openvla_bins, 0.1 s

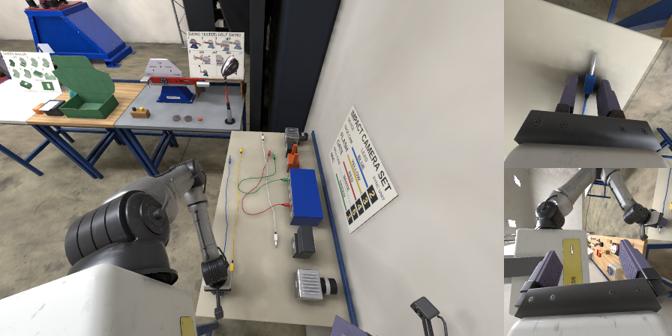R 140 267 285, -84 -28 46, 31 46 84, 94. L -122 466 712, 0 77 64, -100 0 -1, 34. Base. Head 69 52. Camera 1664, 0 -62 -78

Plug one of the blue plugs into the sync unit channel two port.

128 128 128 128 128 128 255 128 128 128 128 128 128 0 128 128 128 128 128
